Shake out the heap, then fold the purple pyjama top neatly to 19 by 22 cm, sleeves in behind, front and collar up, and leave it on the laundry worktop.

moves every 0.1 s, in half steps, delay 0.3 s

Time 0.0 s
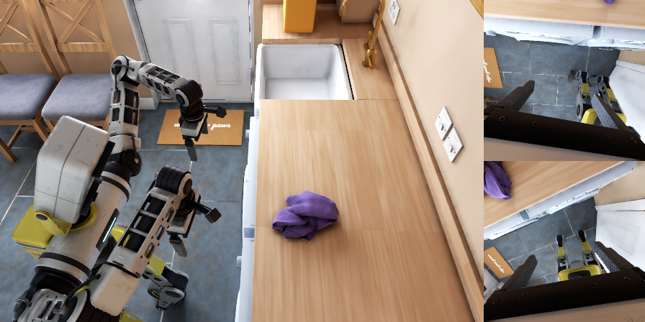C550 R458700358500600500478500402110e426658295 L456712443500600500478500402110e400668488

hold
B500500502
B500500508
B500500517
B500500526
L499500502 B500500534
B500500542
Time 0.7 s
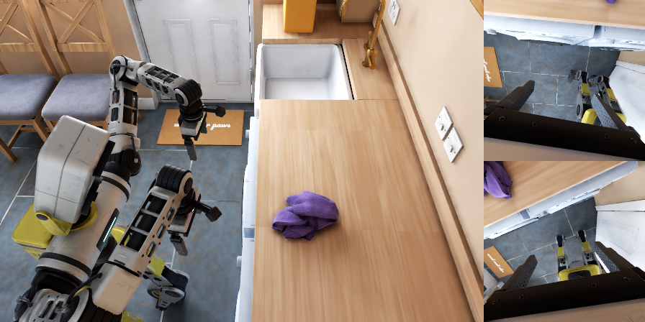C550 R458700360500600500480500402110e427658295 L455712445500600500479500402110e399668488

R499500502 B500500549
B500500556
B500500562
L497500501 B500500567
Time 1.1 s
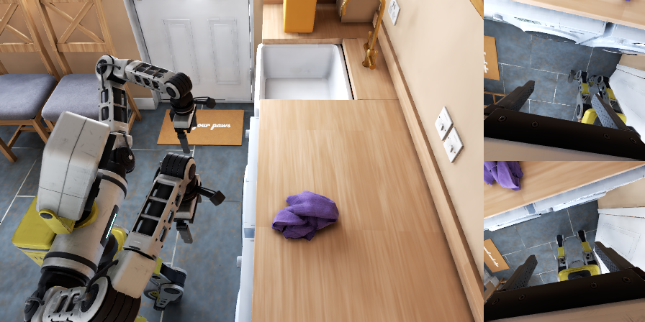C550 R459700369500600500490500400110e434658301 L446712453500600500490500400110e387668490

B500500572
B500500576
B500500579
R499500502 B500500581
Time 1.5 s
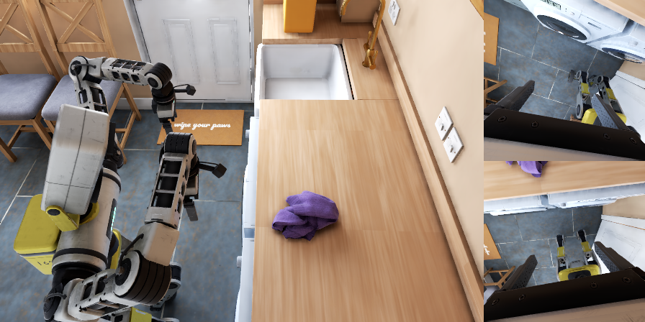C550 R458700386500600500510500400110e446658314 L429712466500600500509500400110e365669490

B500500582
R500500500 B500500583
B500500582
B500500581
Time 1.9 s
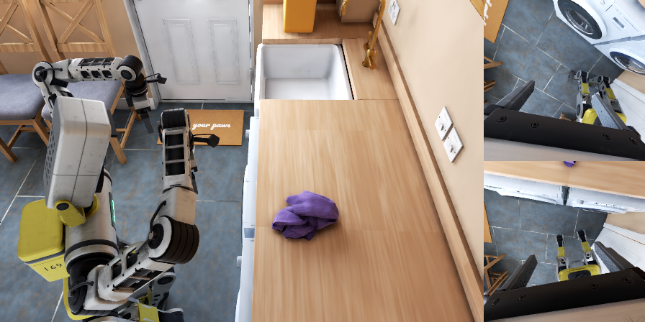C550 R451700408500600500536500407110e460658338 L402712477500600500536500407110e331669483

R500500500 B500500578
B500500575
B500500570
B500500566
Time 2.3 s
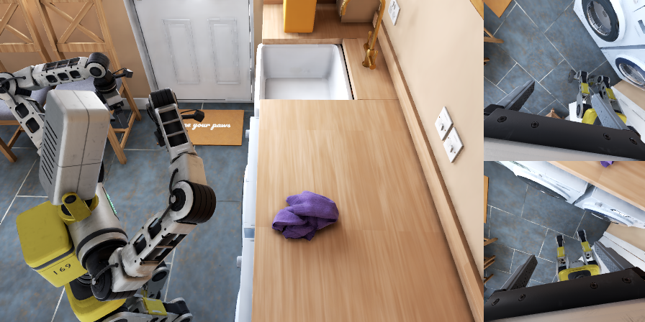C550 R440700426500600500558500418110e466658360 L375712481501600500558500418110e305669469

B500500560
B500500554
L502500501 B500500547
B500500540
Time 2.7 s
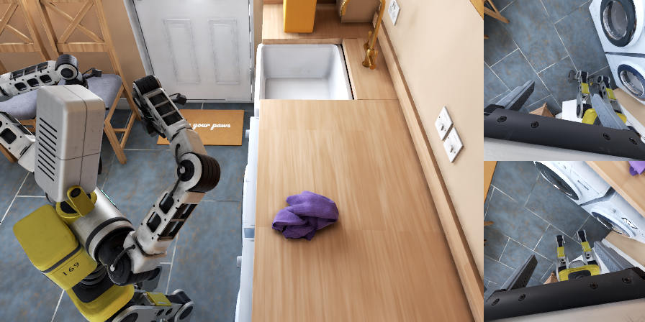C550 R428700438500600500573500432110e467658379 L354712479500600500573500431110e287669453

R503500499 B500500531
B500500523
B500500515
L502500501
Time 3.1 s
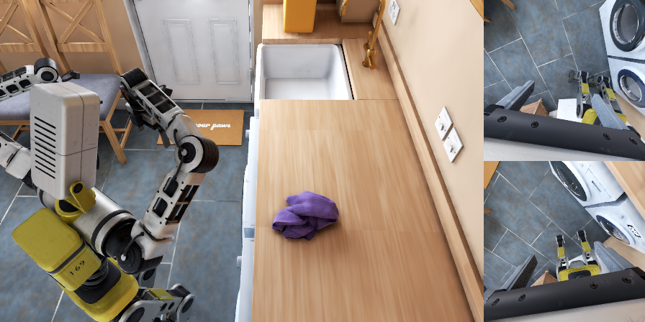C550 R420700444500600500580500440110e466658388 L342712476500600500580500440110e280669444

B507500501
B521500500
B536500500
B548500500
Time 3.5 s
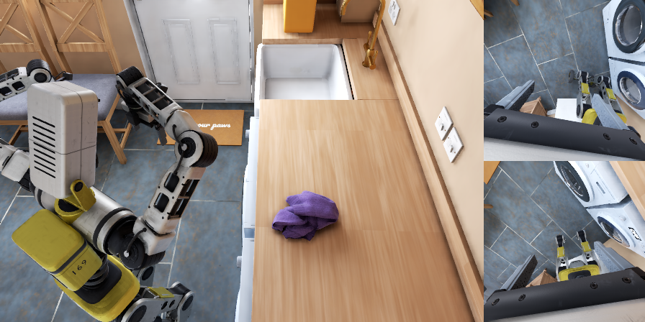C550 R418700445500600500582500443110e465658392 L338712475500600500582500443110e276669439

B556500500
B558500501
B554500501
B545500501
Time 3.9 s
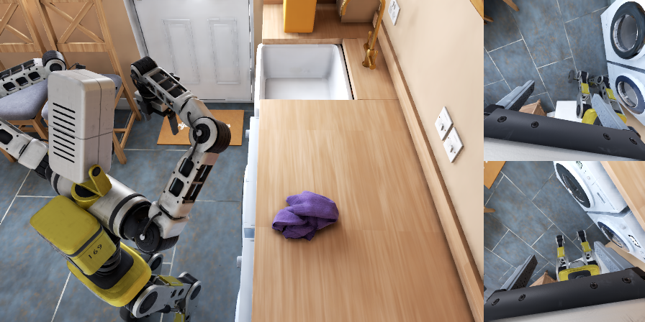C550 R427700459500600500582500443110e473658404 L348712489500600500582500443110e284668451

B533500500
B518500500
B505500495
B502500483
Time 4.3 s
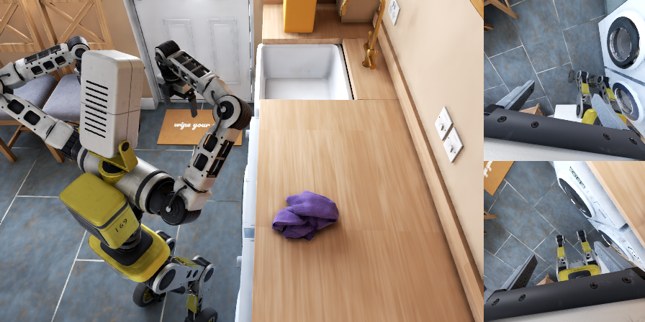C550 R440701478500600500582500443110e486658423 L360712508500600500582500443110e297668470

B505500465
R505502502 L505500502 B509500450
R505502502 B512499440
B513499437
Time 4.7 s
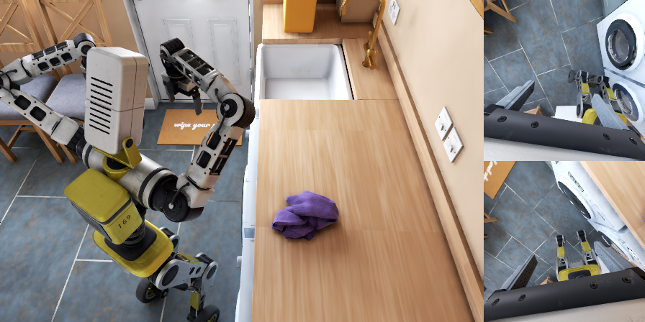C550 R445700478500600500579500439110e490658423 L367712512501600500579500439110e304668479

L501500498 B512499440
R500500500 B510500450
B507500465
B503500484
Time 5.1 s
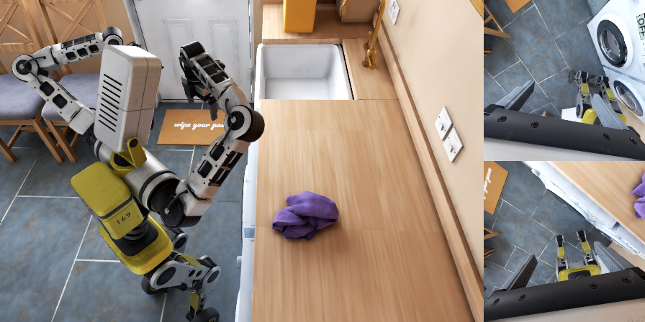C550 R461700472500600500567500426110e495658409 L391712519500600500567500426110e322668499

L496500500 B501500496
B500500500
B501500497
B501500495
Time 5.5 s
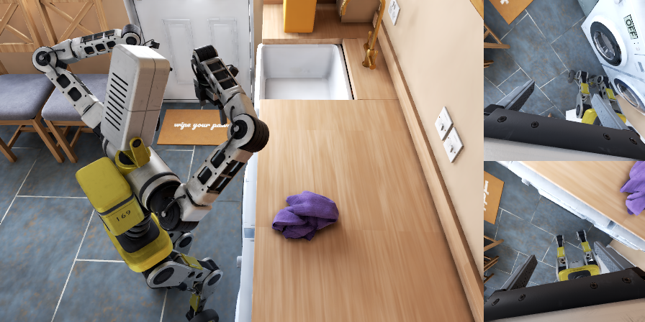C550 R467700469500600500562500422110e496658404 L399712521500600500562500421110e330668505

R500500500 B501500493
B502500491
B502500489
B502500488
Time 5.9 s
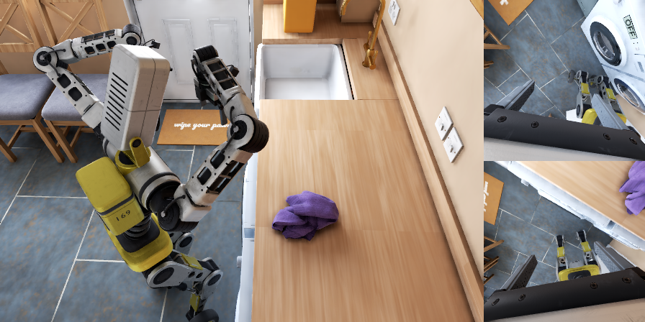C550 R467701469500600500561500421110e496658404 L401712521500600500561500421110e331668506

B502500487
B503500486
B503500485
B503500484
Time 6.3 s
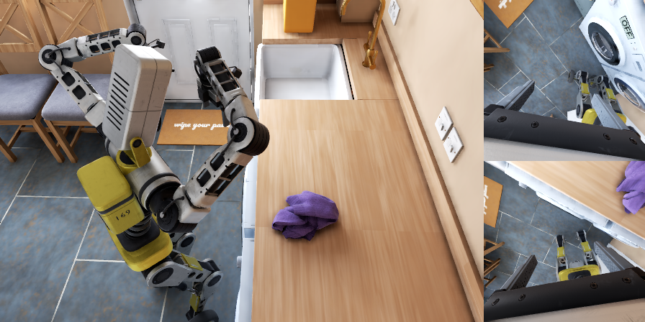C550 R470700467500600500558500419110e496658401 L405712522500600500558500419110e335668509

B503500484
B504500483
B504500483
B503500482
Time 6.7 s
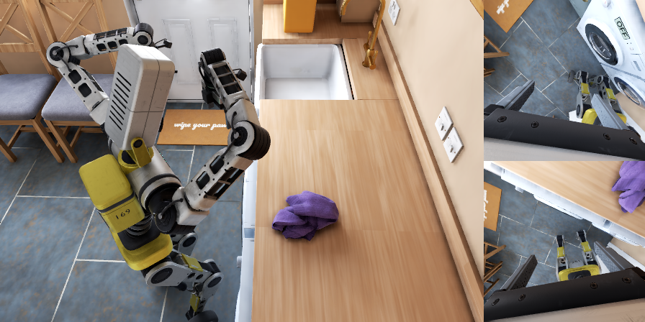C550 R473700465500600500555500416110e497658398 L411712522500600500555500416110e339668512

B503500482
B503500483
B503500483
B503500483
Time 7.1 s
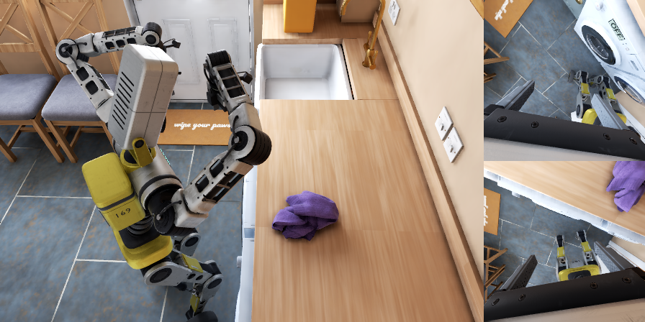C550 R477701462500600500550500414110e497658394 L418712523500600500550500413110e346668516

B504500484
B503500485
B503500486
B502500487
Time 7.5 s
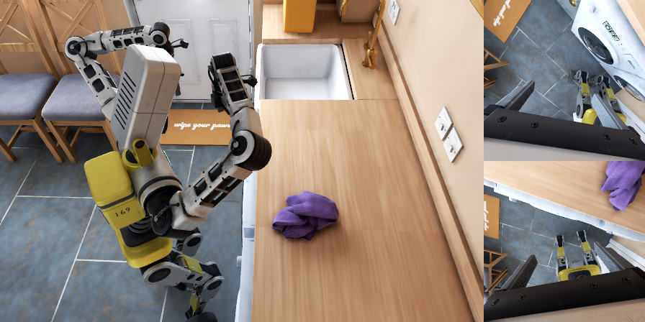C550 R481700458500600500545500411110e497658389 L425712523500600500545500411110e354668521

B502500488
B502500489
B502500491
B502500492
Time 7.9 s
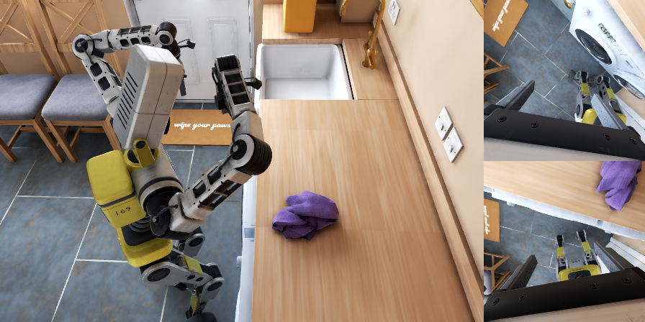C550 R483700456500600500542500409110e497658387 L430712522500600500542500409110e358668523

B501500494
B501500495
hold
hold
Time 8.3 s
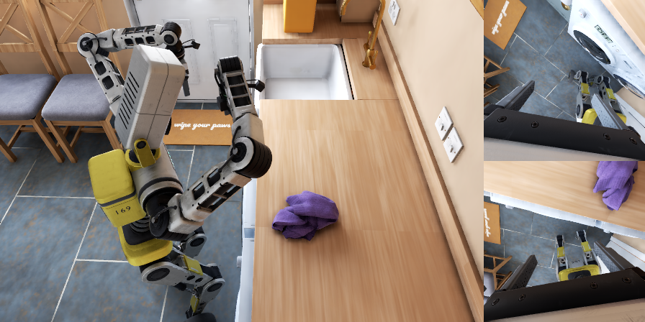C550 R485700454500600500539500408110e497658384 L434712522500600500539500408110e363668525

hold
B500500499
B500500498
B501500497
B501500497
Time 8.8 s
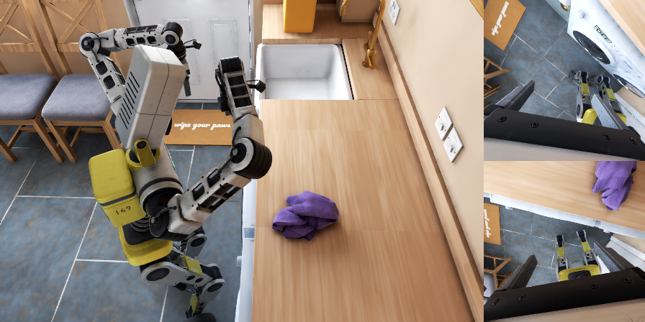C550 R485700454500600500539500408110e497658384 L434712522500600500539500408110e363668525

B501500497
B500500497
B501500496
B501500495
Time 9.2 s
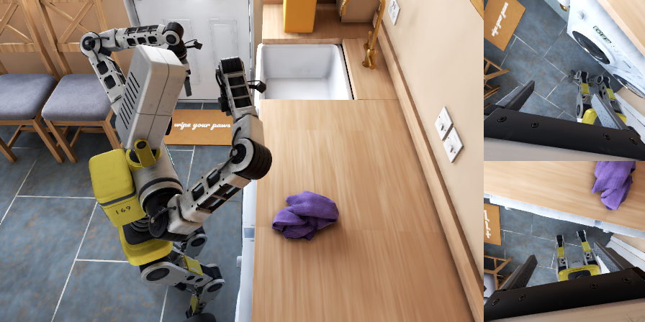C550 R486700454500600500538500408110e497658383 L436712522500600500538500408110e364668526

B501500494
B501500494
B501500494
B501500493
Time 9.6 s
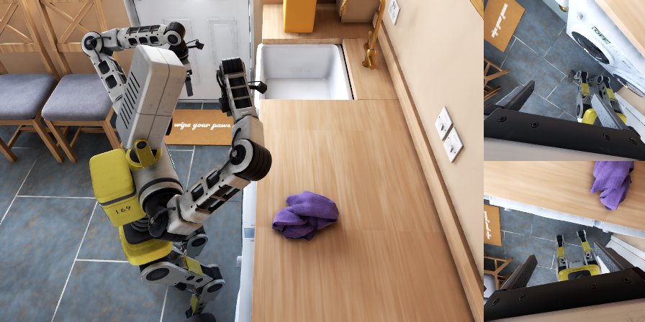C550 R487700453500600500537500407110e497658382 L437712522500600500537500407110e366668527

B501500493
B502500493
B502500492
B502500492
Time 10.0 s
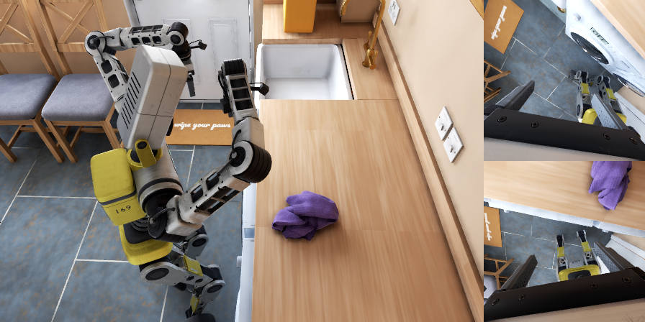C550 R488700451500600500535500406110e496658381 L440712521500600500535500406110e368668527

B501500492
B499499505
B497498517
B496498521
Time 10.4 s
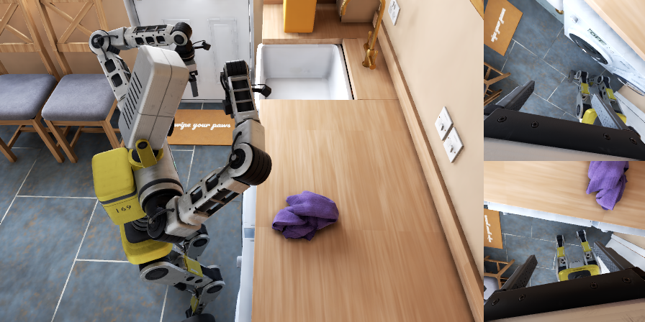C550 R489701450500600500533500406110e496658379 L443712521500600500533500406110e371668528

hold
hold
hold
hold
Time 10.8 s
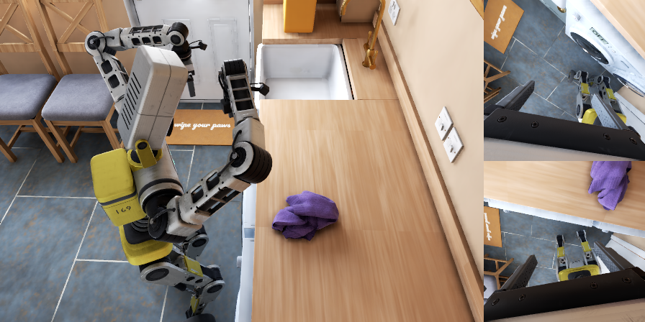C550 R487700452500600500536500407110e497658381 L438712521500600500536500407110e367668526

hold
hold
hold
hold
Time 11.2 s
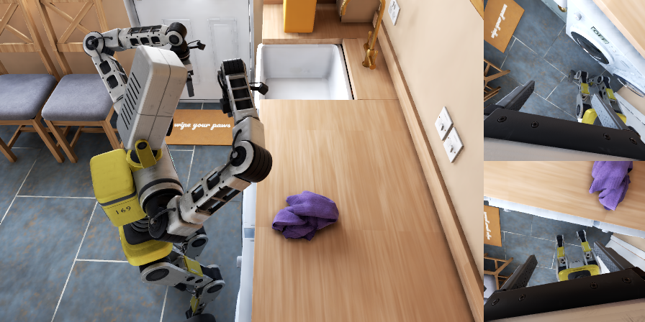C550 R487700452500600500537500407110e497658382 L438712521500600500537500407110e367668526

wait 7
B500500502
B499500506
B498500509
B498500508
B500500498
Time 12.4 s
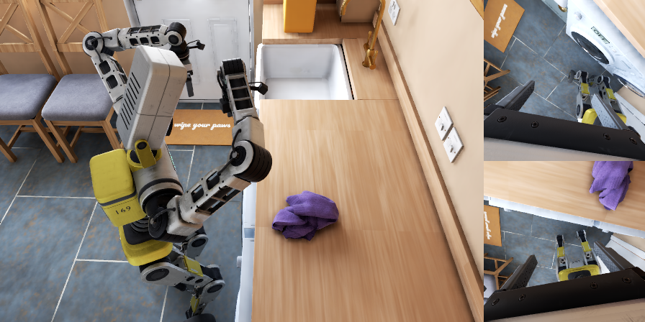C550 R487700452500600500537500407110e497658382 L437712521500600500537500407110e366668526

B501500488
B501500476
B500500463
L501500498 B500500449
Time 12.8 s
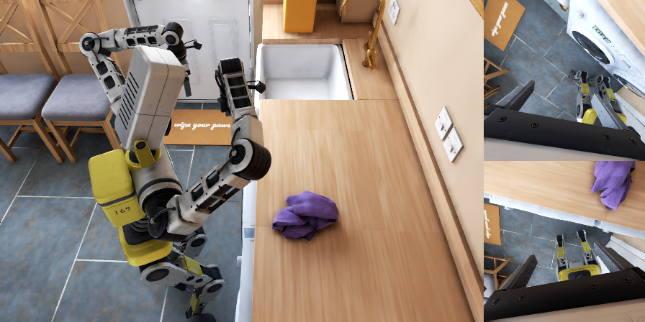C550 R486700453500600500538500407110e497658383 L436712521500600500538500407110e364668525

R501500498 B500500439
L503500499 B500500432
R501500498 B500500430
B500500432
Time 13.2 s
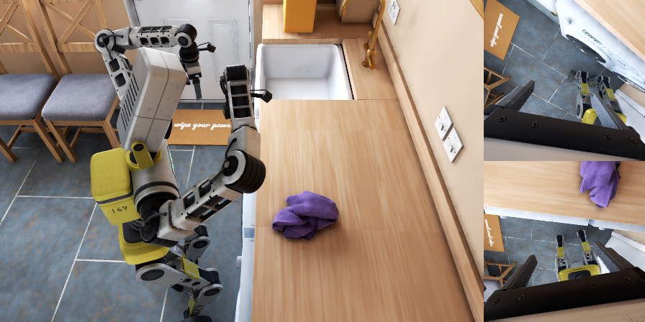C550 R491700441500600500524500403110e491658370 L452712516500600500523500403110e382668531

B500500438
B500500448
B500500461
R499500502 B500500476
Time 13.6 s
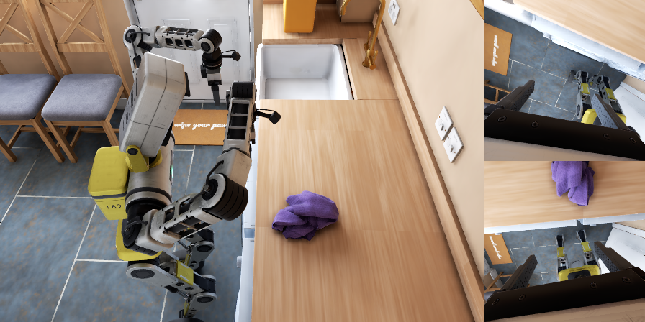C550 R494700423500600500503500400110e480658354 L471712505500600500503500400110e406668534

L499500502
L498500504
R499500502
hold
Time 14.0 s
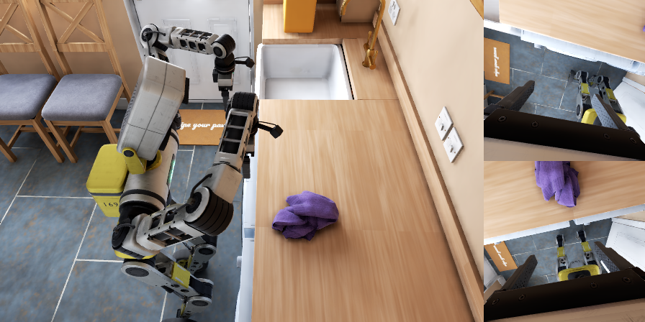C550 R495700417500600500495500400110e475658349 L478712500500600500495500400110e415668534

hold
R506498463500490500500
R510494428500482500500
R514494410500478500500
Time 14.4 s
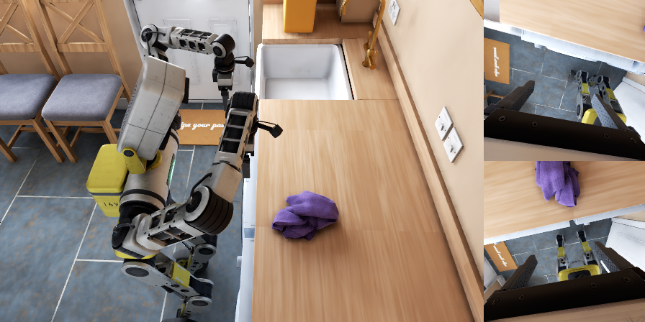C550 R495701417500600500496500400110e475658349 L478712501500600500495500400110e415668534

R513494412500478500500e486518428
R513494416500478500500e482518433
R513492416500478500500e482520437
R513494412497478501500e474514440
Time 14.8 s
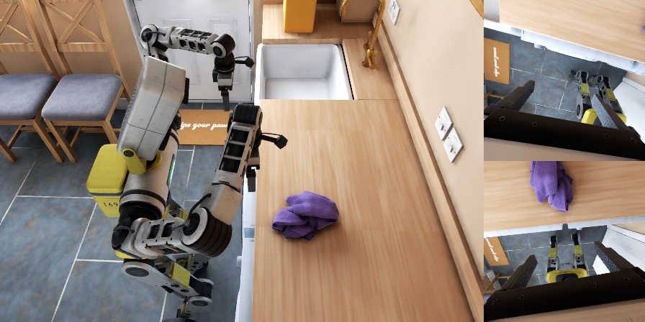C550 R497699400500600500511500401110e473662334 L478712500500600500495500400110e415668534

R513494412498478499500e465508445
R512492415500478500500e468514449
R511494422500478500500e477520454
R509498449
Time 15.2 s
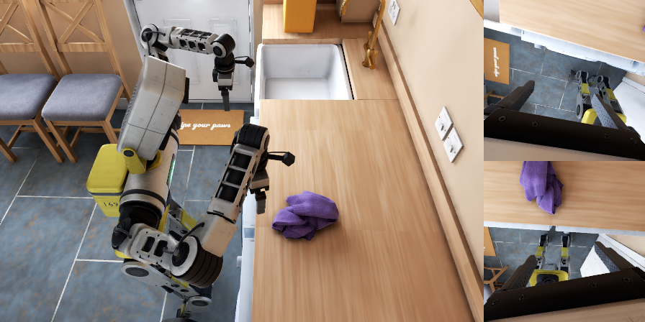C550 R500698383500600500525500403110e469665324 L478712500500600500495500400110e415668534

hold
hold
hold
hold
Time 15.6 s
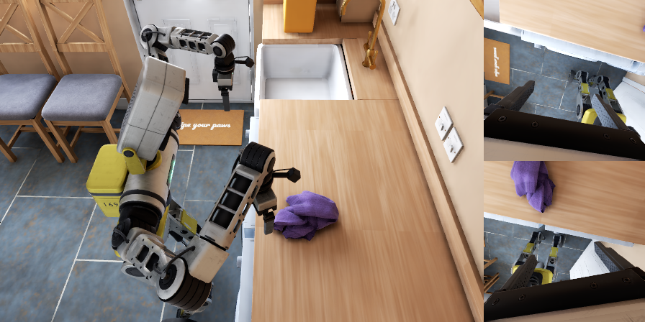C550 R502697370500600501537501407110e464668314 L478712500500600500495500400110e415668534

R500500500500498500500
hold
hold
L498498499500502500500
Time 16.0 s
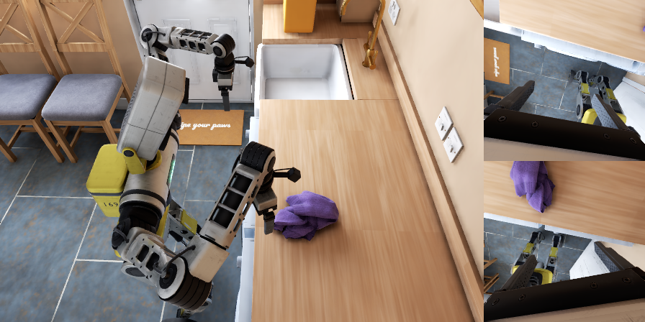C550 R502697370500600500537500407110e464668314 L478712501500600500495500400110e415668534

L497496501499506497500
L497494501498508495500e490506502
L497494501498508495500
L496492500498510495500e487504501
L494492499498514495500e487506501
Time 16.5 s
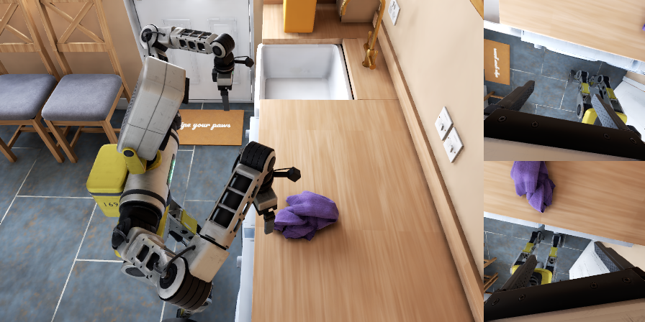C550 R502697370500600500537500407110e464668314 L478711501501600500493500400110e415669534

L493490501499514493500e484510502
L493490501497516492500e483514503
R500498500 L493488501497518492500e481514503
L491488500498522490500e481516503
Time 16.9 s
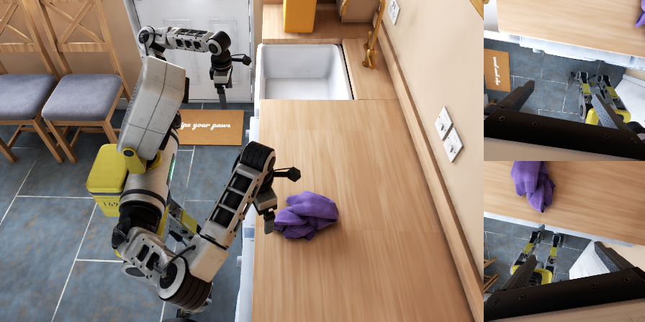C550 R502697370500600500537500407110e464668314 L477710501505600498485498401110e412670535

L491486500499524488500e479518504
L490486498499524487500e478520505
L490486498499526487500e478524505
L489486500498528484500e478530505
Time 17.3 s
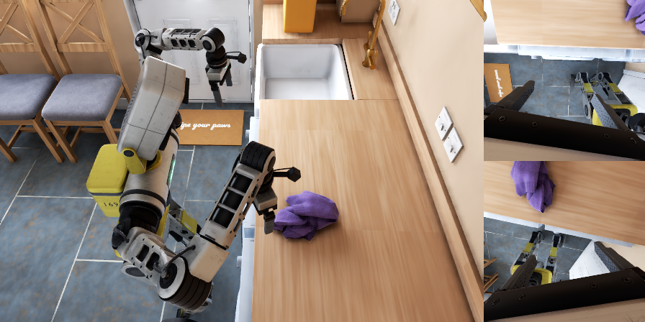C550 R502697370500600500537500407110e464668314 L475707501511599495472498404110e408674535

L487486499498530484500e478530505
L486486496501532483500e479528504
L486484496502534481500e480532504
L486484496503536479500e480536504
